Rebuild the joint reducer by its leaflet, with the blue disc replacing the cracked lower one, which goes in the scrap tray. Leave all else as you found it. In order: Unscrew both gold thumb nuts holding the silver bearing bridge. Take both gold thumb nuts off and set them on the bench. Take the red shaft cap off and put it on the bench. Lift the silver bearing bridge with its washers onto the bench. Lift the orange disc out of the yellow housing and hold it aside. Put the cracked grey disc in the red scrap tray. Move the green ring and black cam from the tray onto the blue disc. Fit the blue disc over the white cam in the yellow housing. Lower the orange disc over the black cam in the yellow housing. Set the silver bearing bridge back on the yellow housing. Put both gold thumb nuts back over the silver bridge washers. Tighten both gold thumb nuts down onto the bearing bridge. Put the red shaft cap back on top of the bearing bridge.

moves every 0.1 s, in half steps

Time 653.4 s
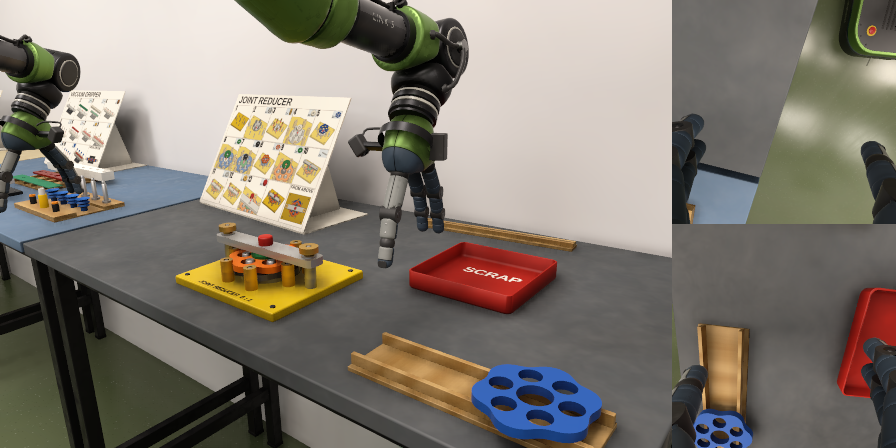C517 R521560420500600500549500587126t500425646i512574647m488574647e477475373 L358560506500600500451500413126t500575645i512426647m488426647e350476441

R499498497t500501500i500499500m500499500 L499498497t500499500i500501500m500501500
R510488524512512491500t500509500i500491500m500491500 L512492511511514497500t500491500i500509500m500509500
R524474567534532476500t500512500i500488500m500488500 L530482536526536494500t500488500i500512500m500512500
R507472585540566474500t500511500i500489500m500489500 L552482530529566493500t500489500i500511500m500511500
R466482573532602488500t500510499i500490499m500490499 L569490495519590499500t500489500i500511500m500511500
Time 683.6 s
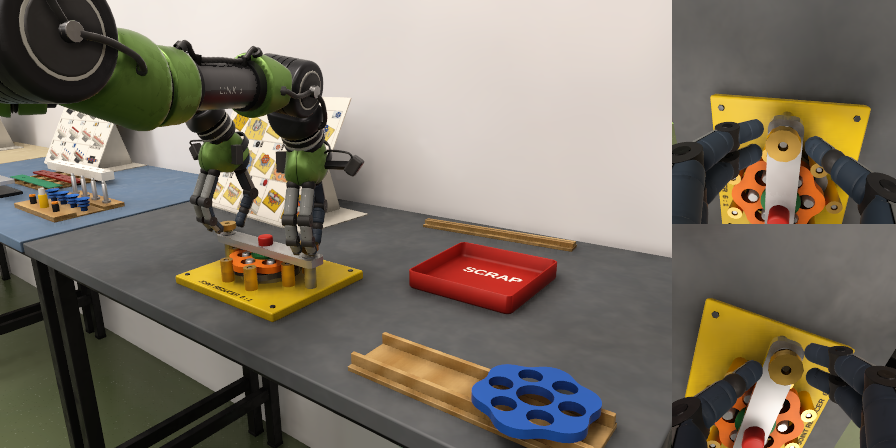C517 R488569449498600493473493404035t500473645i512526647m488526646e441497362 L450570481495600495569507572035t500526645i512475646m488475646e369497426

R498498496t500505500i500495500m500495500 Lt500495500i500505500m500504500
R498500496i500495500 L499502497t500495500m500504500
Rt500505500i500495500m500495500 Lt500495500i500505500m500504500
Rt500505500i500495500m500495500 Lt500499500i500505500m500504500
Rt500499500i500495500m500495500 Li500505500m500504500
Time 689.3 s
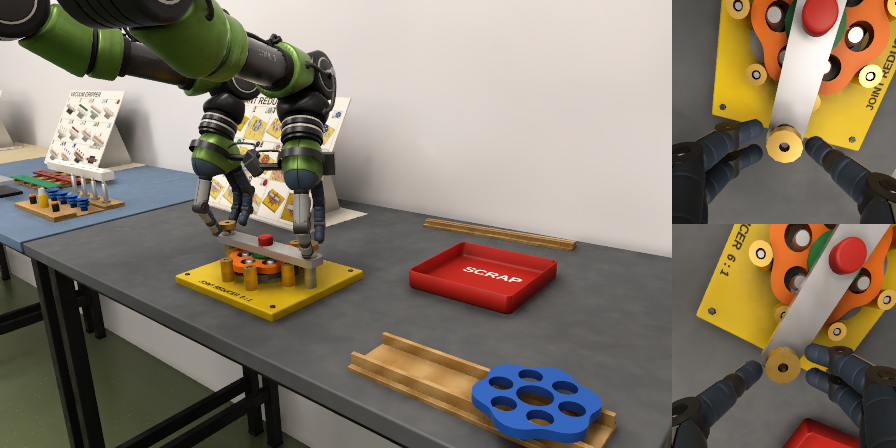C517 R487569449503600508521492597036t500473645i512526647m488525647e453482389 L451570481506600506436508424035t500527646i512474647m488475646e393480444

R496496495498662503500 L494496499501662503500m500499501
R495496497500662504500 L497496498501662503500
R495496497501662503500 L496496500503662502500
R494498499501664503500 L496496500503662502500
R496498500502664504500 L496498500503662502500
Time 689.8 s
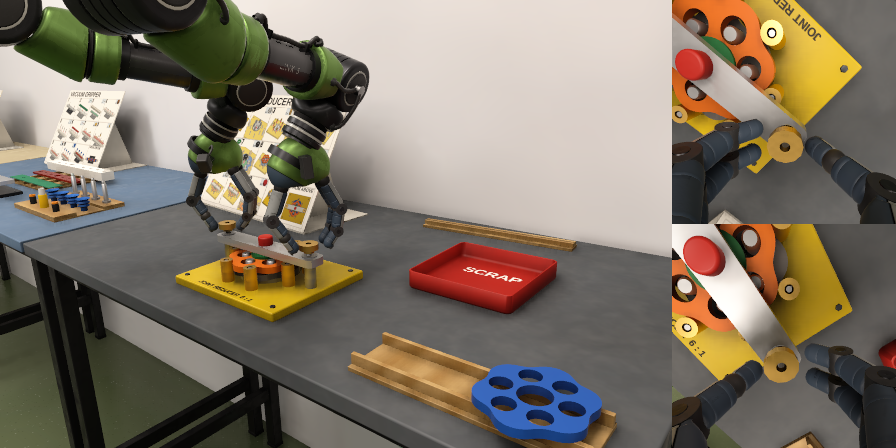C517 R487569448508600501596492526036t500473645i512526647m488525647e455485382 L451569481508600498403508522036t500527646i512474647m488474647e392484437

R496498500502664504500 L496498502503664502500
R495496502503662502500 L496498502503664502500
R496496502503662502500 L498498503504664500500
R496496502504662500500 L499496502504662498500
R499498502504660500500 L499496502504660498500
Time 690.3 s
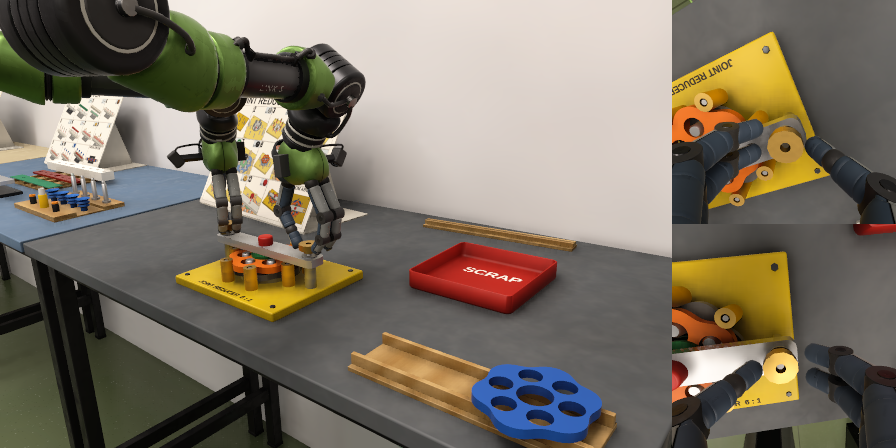C517 R487569448505600493574492433036t500473645i512526647m488525647e448493369 L450570481502600492466509594036t500527646i512474647m488474647e379493429

R499498502505656498500 L499496502504656498500
R499498502505640498500 L501496503505640496500
R498496503505620498500 L502498504503618495500
R500496504504582498500 L502498504503580495500
R500496504504546498500 L502498504502546497500
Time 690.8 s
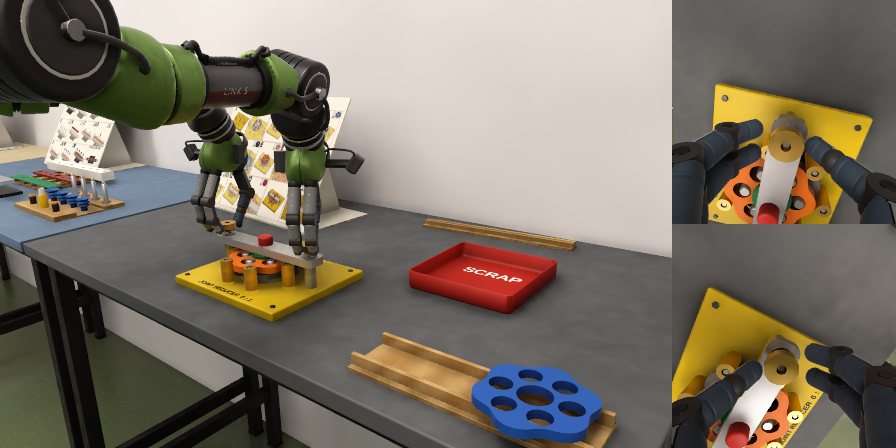C517 R487568448498600493482492402036t500473645i512526647m488525647e441497362 L450569481495600494561508579036t500527646i512474647m488474647e370497426

hold
hold
L499498497501502498500
hold
hold
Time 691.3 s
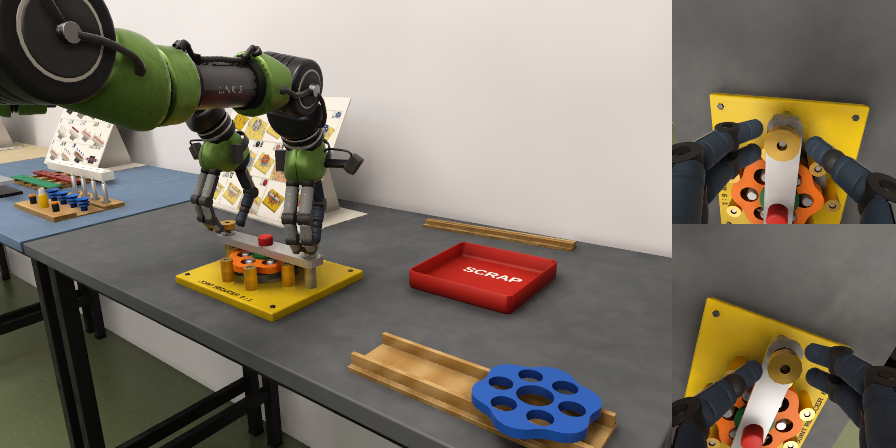C517 R487568449498600494473493404036t500473645i512526647m488525647e441497361 L451569481496600495568507573036t500527646i512474647m488474647e369497426

R498502499t500503500i500497500m500496500 L497498498t500496500i500503500m500504500
R498504499t500505500i500495500m500495500 L497500498t500495500i500505500m500506500
Rt500505500m500495500 Lt500495500
Rt500505500i500495500m500495500 Lt500495500i500505500m500506500
Rt500505500i500495500m500495500 Lt500499500i500505500m500506500
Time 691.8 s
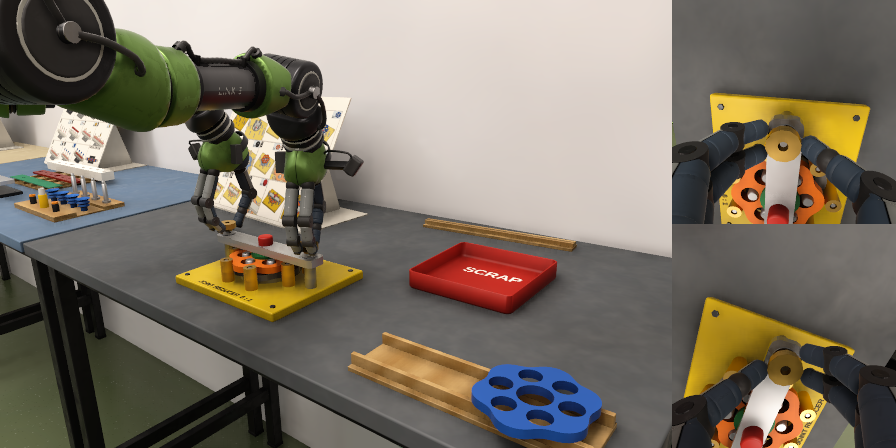C517 R487569449498600494474493404026t500478646i512521647m488520647e441497361 L451569481496600495568506573026t500522646i512479647m488480647e369497425

R498498499500496500500t500501500i500495500m500495500 L497498498499494502500i500505500m500506500
R497498498498470499500t500499500i500495500m500500499 L497498498499470502500i500505500m500501499
R497500498498438499500t500504499i500498499m500497499 L497498498500438500500i500505500
R497500498498400499500t500510497i500495498m500494498 L498500499500400500500t500495499i500501500m500504499
R498500499499370502500t500512496m500493498 L497500501500370500500t500490497i500504498m500508498
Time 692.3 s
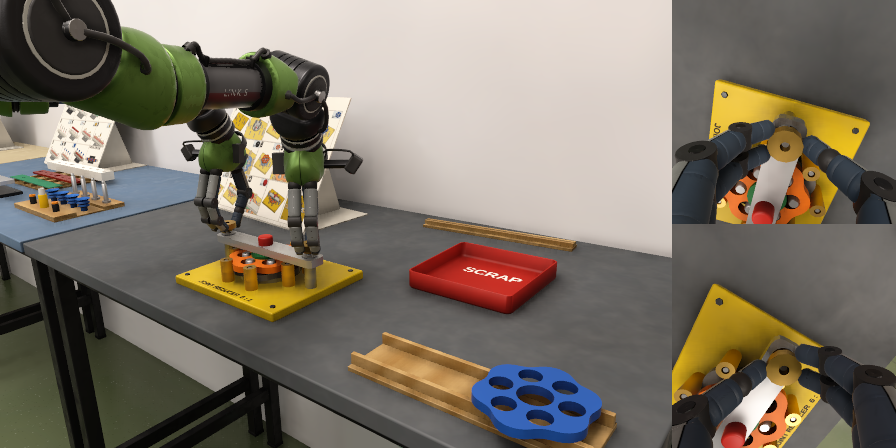C517 R487569449501600492500492400022t500478646i512518647m488518646e442497363 L450569481497600493547508588023t500523646i512484647m488482647e371497426

R497500498501352503500t500512496i500494498m500493498 L497500501502352501500
R498498496501342503500t500513496i500494498m500493498 L496498500502342501500t500489497i500505498m500507498
R498498496502338504500t500514495i500493497m500491497 L497498498503338502500t500489496i500506498m500509497
R498498496501338503500i500492497 L497498498503338502500t500488496i500507498m500510497
R498498495501338503500 L497498498502338504500t500487495i500508497m500511496
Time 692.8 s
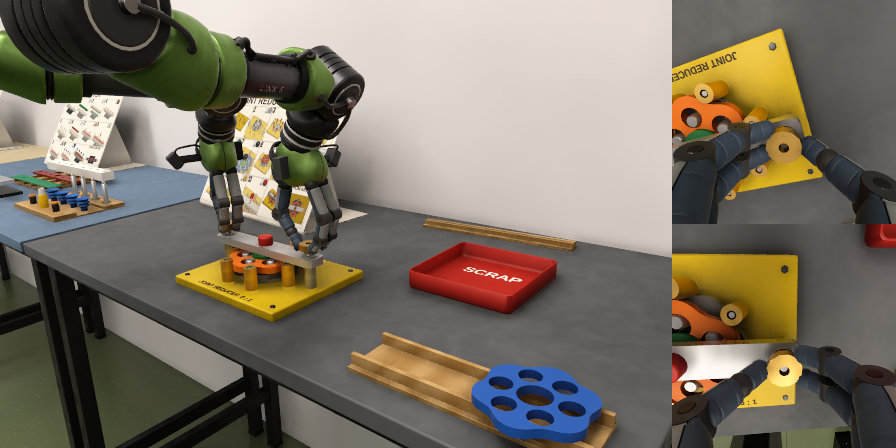C517 R487569449508600496586492450021t500479645i512517646m488517646e451491372 L450570481505600493447508584021t500521645i512484646m488483647e383491430

R498498495499338502500 L497498498501338503500t500487495i500509497m500512496
R498498495498338503500 L495498497501338503500
R501498494496338502500 L495498497498338503500t500487496
R501498494497338501500 L495498497498340503500
R501498494497338501500 L497498498498340503500
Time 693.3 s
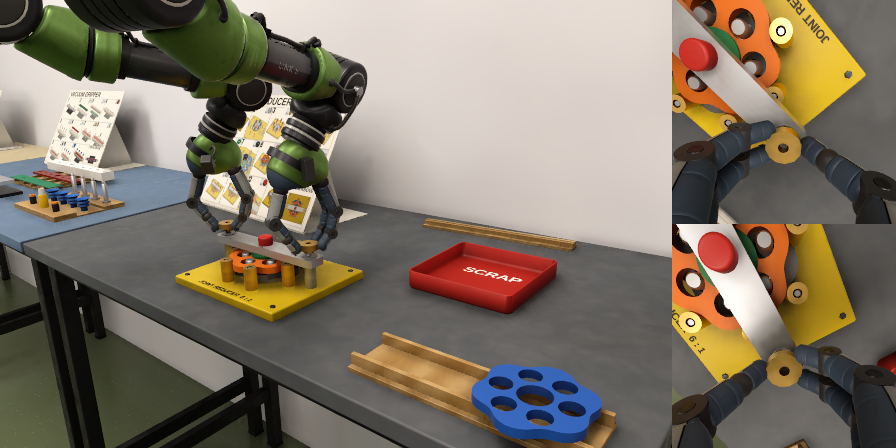C517 R487569449506600505584492554021t500479645i512517646m488517646e456483385 L450570481508600501401509490020t500521645i512484646m488483647e394482440

R501498494498336499500 L498498496498338503500
R503498495497336498500 L498498496499338502500
R503498495497336498500 L498498496497338501500
R504498498498338496500 L498498496498338499500
R504498498498338496500 L499498497498338499500
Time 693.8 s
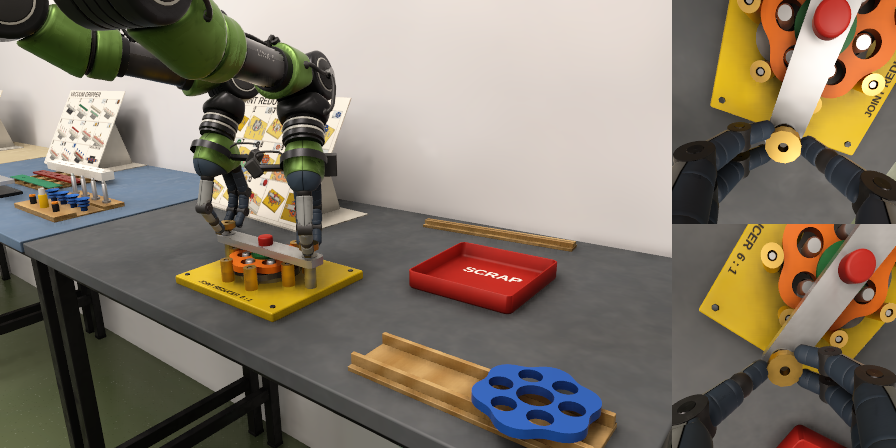C517 R487569449498600509490491599021t500480645i512517646m488517646e451483387 L450570481502600507463508407020t500521645i512484646m488483647e390482444

R504498498498338495500 L499498497498338499500
R504498498498336495500 L499498497499336497500
R503498499500336496500 L499498497499336497500
R503498499500336496500 L499498497499336497500
R503498499502336497500 L498498499499338497500
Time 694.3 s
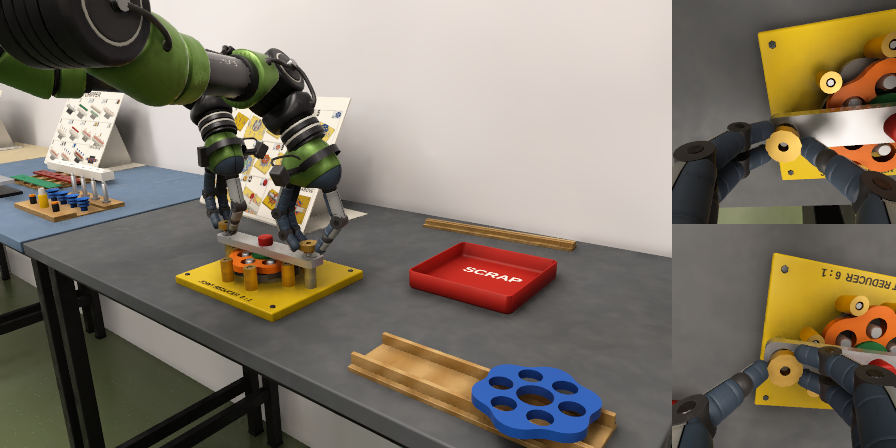C517 R487569449491600502407491535021t500480645i512517646m488518646e443492376 L450569481494600505566508426020t500521645i512484646m488483647e377491437

R500498500502340497500 L498498499502340497500
R500498500503344495500 L498498499502344497500
R500498500505360496500 L498498499505360496500
R500496500505380496500 L500498500505380496500
R500490500505418496500 L501490498505418496500
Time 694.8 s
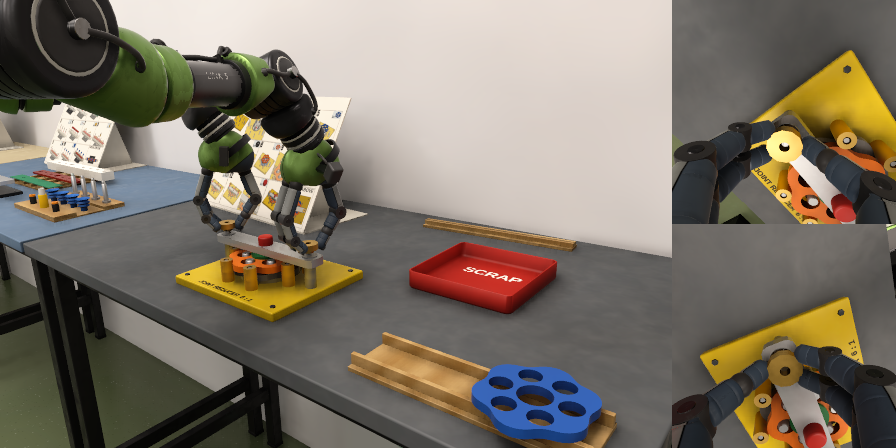C517 R487569449493600494421491440021t500480645i512517646m488518646e440497364 L450569481492600497598509517020t500521645i512484646m488484647e369497428

R500482500 L500482500
R500482500 L498482499
L498486499
hold
L500494500
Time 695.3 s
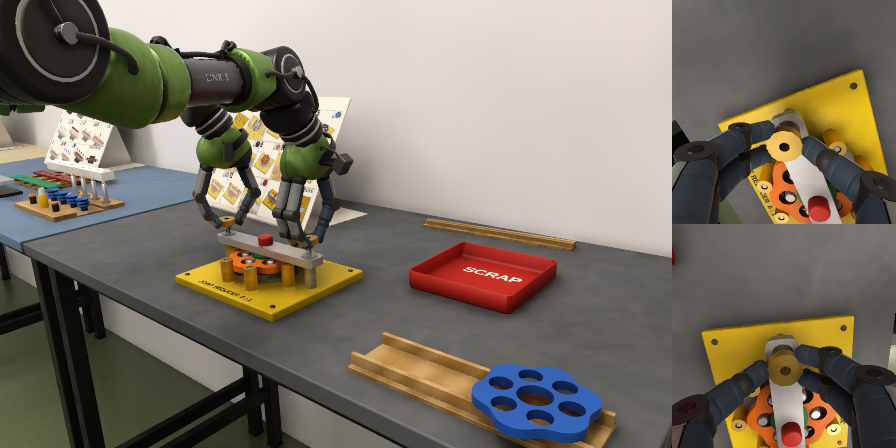C517 R487567449496600494434493425021t500480645i512517646m488518646e439497362 L450568481494600496593507536020t500521645i512484646m488484647e368497427

hold
hold
R505484491500504500500 L493482505
R516472484500512500500 L483470513503504499500
R539472464500530500500 L461472536503510499500
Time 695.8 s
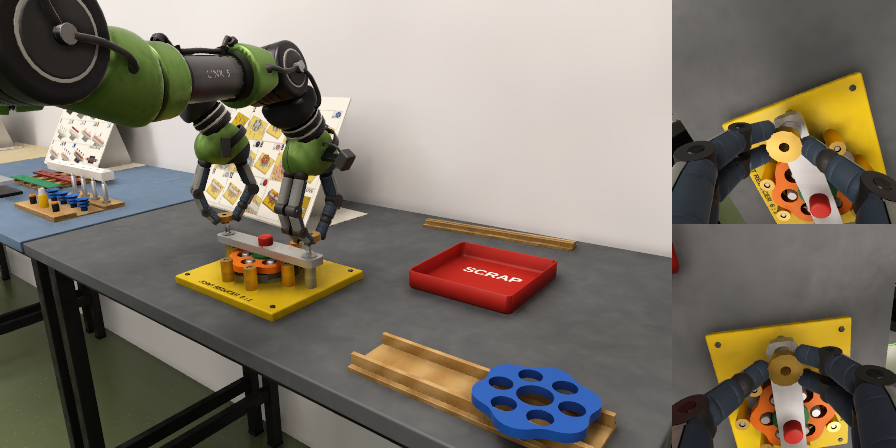C517 R489565448495600495431493428021t500480645i512517646m488518646e439498362 L449565482494600497593507535020t500521645i512484646m488484647e367498426

R557486447500546500500 L442486554503514499500
R562518443500550500500 L437518559500514500500
R554548453500544500500 L446548550500512500500
R536572470500528500500 L464572530
R519584483 L482584515
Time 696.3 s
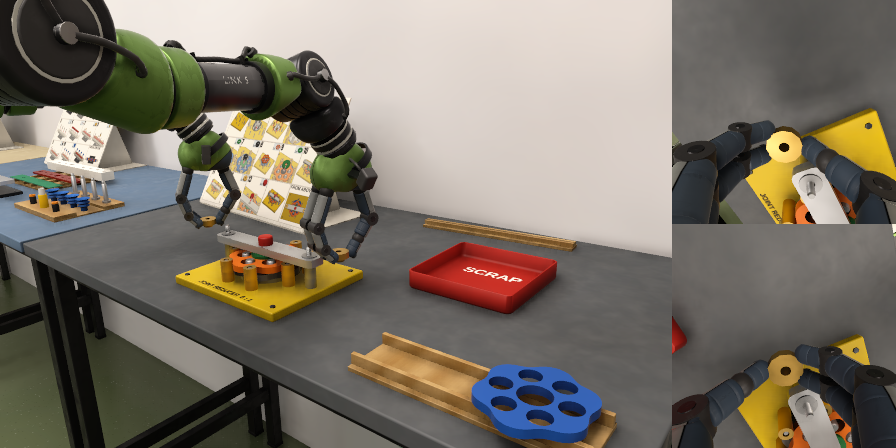C517 R499571439493600496414492449021t500480645i512517646m488518646e441498360 L439572491493600497596507528020t500521645i512484646m488484647e364498429

R507586492 L493588505
R500584496 L497582501t500487496m500512495
R498568496m500489496 L497568498
R498550496 L497550498
R497530498 L497530498
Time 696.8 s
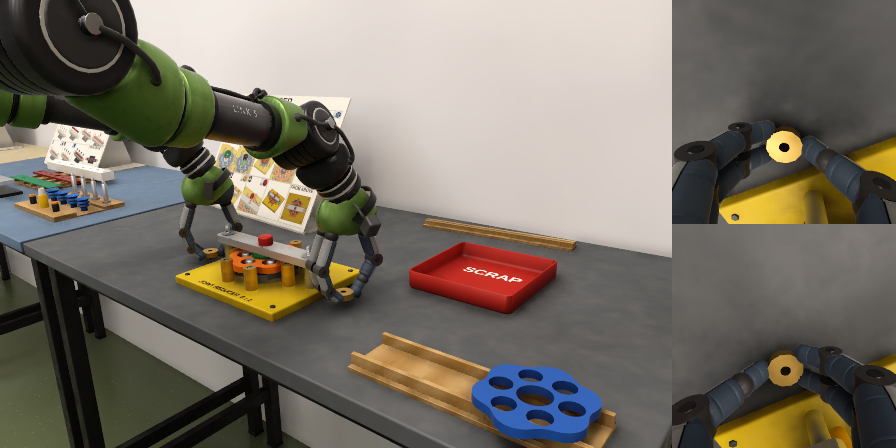C517 R500586439493600496414492450021t500480645i512517646m488518646e444496364 L439586492493600498596507527020t500521645i512484646m488484646e368496433

hold
hold
hold
hold
hold
hold
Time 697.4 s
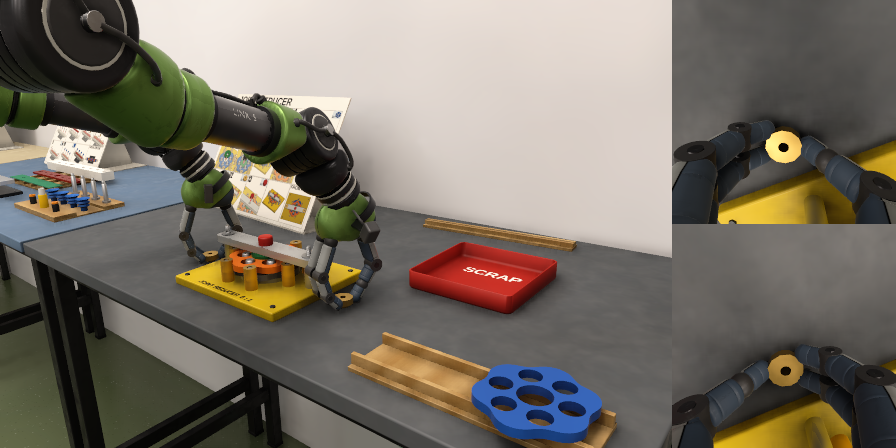C517 R500587439494600496414493450020t500480645i512518646m488518646e445496365 L439587492494600498596506528020t500521645i512484646m488483647e368496433

Rt500506498i500496499m500495498 L498502496t500494499i500505499m500507498
R498498499t500499500i500499500m500499500 Lt500501500i500501500m500501500
Rt500498500i500501500m500501500 Lt500502500i500499500m500499500
Rt500497500i500503500m500502500 Lt500503500i500498500m500498500
R501498498t500497500i500504500m500504500 Lt500504500i500497499m500497499
